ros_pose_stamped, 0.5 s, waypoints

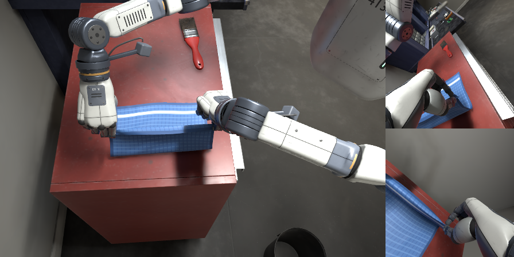R 533 -332 105, 3 -4 -100, 65 76 0, 0, tips 16 40 123, 17 55 124, 6 45 63, -10 43 56, -22 42 51. L 356 -164 107, 8 -7 -99, 62 79 0, 0, tips 16 -40 123, 16 -55 124, 7 -45 63, -10 -43 56, -22 -42 51. Camera 684 1 721, -40 -28 -87, -66 75 6
right_pose: {position: {x: 0.5329, y: -0.3315, z: 0.1052}, orientation: {x: 0.347, y: 0.938, z: -0.011, w: 0.023}}
right_gripper: {position: 0.0000}
right_thumb: {thumb_x: 0.0161, thumb_y: 0.0404, thumb_z: 0.1227}
right_index: {index_x: 0.0173, index_y: 0.0553, index_z: 0.1240}
right_middle: {middle_x: 0.0061, middle_y: 0.0451, middle_z: 0.0625}
right_ring: {ring_x: -0.0102, ring_y: 0.0429, ring_z: 0.0562}
right_little: {little_x: -0.0220, little_y: 0.0416, little_z: 0.0510}
left_pose: {position: {x: 0.3564, y: -0.1643, z: 0.1071}, orientation: {x: 0.327, y: 0.944, z: -0.019, w: 0.050}}
left_gripper: {position: 0.0000}
left_thumb: {thumb_x: 0.0157, thumb_y: -0.0400, thumb_z: 0.1227}
left_index: {index_x: 0.0164, index_y: -0.0550, index_z: 0.1236}
left_middle: {middle_x: 0.0068, middle_y: -0.0447, middle_z: 0.0632}
left_ring: {ring_x: -0.0101, ring_y: -0.0434, ring_z: 0.0556}
left_little: {little_x: -0.0219, little_y: -0.0418, little_z: 0.0508}

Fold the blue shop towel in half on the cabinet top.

right_pose: {position: {x: 0.4871, y: -0.3812, z: 0.0559}, orientation: {x: 0.347, y: 0.938, z: -0.001, w: 0.002}}
right_thumb: {thumb_x: 0.0166, thumb_y: 0.0491, thumb_z: 0.1194}
right_index: {index_x: 0.0184, index_y: 0.0464, index_z: 0.1207}
right_middle: {middle_x: 0.0061, middle_y: 0.0452, middle_z: 0.0626}
right_ring: {ring_x: -0.0107, ring_y: 0.0425, ring_z: 0.0557}
right_little: {little_x: -0.0216, little_y: 0.0416, little_z: 0.0510}
left_pose: {position: {x: 0.3123, y: -0.2129, z: 0.0570}, orientation: {x: 0.339, y: 0.937, z: -0.032, w: 0.082}}
left_thumb: {thumb_x: 0.0159, thumb_y: -0.0486, thumb_z: 0.1196}
left_index: {index_x: 0.0176, index_y: -0.0466, index_z: 0.1204}
left_middle: {middle_x: 0.0068, middle_y: -0.0447, middle_z: 0.0631}
left_ring: {ring_x: -0.0102, ring_y: -0.0430, ring_z: 0.0557}
left_little: {little_x: -0.0214, little_y: -0.0417, little_z: 0.0511}
